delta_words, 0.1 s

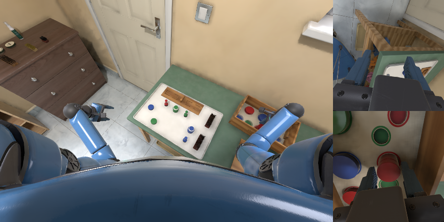R 599 762 278, 0 100 0, -46 0 -89, 49. L -360 719 354, 30 87 38, 36 -48 80, 66. Base. Camera 817, 0 89 46, 100 0 0

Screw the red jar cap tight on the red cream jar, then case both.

R right 0 open 8 L right 0 B500500500
